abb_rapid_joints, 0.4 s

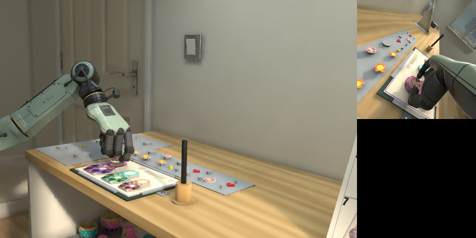R joints 40 21 107 -36 -109 51, 424 -424 825, 0 0 -100, -31 -95 0, 18, tips 23 30 129, 23 81 131, 8 54 75, -14 51 67. Torso joints 525. Camera -414 -1090 1140, 86 48 -18, 49 -87 3
MoveAbsJ [39.5,20.8,107.4,-36.4,-108.6,50.6], vmax, fine, tool0;
g_MoveTo 18.4;
Set_thumb [22.6,30.4,128.7];
Set_index [22.8,81.4,130.9];
Set_middle [8.2,54.4,75.4];
Set_ring [-13.5,51.4,66.9];
Set_torso [524.5];

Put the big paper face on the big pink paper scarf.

MoveAbsJ [39.5,20.5,107.0,-36.3,-108.1,51.1], vmax, fine, tool0;
g_MoveTo 3.3;
Set_thumb [22.6,35.3,127.4];
Set_index [23.9,74.6,128.4];
Set_middle [8.2,53.6,75.9];
Set_ring [-13.5,51.5,66.8];
